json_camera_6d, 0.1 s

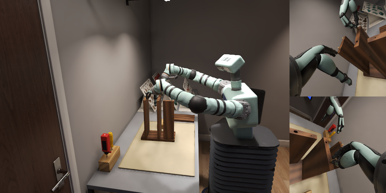R 116 -30 1591, -3 96 26, -84 12 -53, 0, tips 13 34 104, 20 46 105, 5 46 105. L 47 32 1436, -10 85 52, 49 50 -72, 81, tips 13 10 103, 17 -89 104, 4 -90 105. Base. Camera 821, -4 -95 -31
{"right": {"position": [0.116, -0.030, 1.591], "rotation": [0.539, 0.239, -0.807, -0.842, 0.116, -0.527], "gripper": 0.000, "thumb": [0.013, 0.034, 0.104], "index": [0.020, 0.046, 0.105], "middle": [0.005, 0.046, 0.105]}, "left": {"position": [0.047, 0.032, 1.436], "rotation": [0.865, -0.183, 0.467, 0.491, 0.497, -0.716], "gripper": 0.081, "thumb": [0.013, 0.010, 0.103], "index": [0.017, -0.089, 0.104], "middle": [0.004, -0.090, 0.105]}, "base": [0.000, 0.000, 0.000]}

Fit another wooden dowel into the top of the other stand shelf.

{"right": {"position": [0.116, -0.024, 1.593], "rotation": [0.540, 0.239, -0.807, -0.841, 0.118, -0.528], "gripper": 0.000, "thumb": [0.014, 0.037, 0.102], "index": [0.020, 0.044, 0.104], "middle": [0.005, 0.044, 0.104]}, "left": {"position": [0.047, 0.032, 1.436], "rotation": [0.865, -0.183, 0.467, 0.491, 0.497, -0.715], "gripper": 0.080, "thumb": [0.013, 0.010, 0.104], "index": [0.017, -0.089, 0.105], "middle": [0.004, -0.090, 0.105]}, "base": [0.000, 0.000, 0.000]}
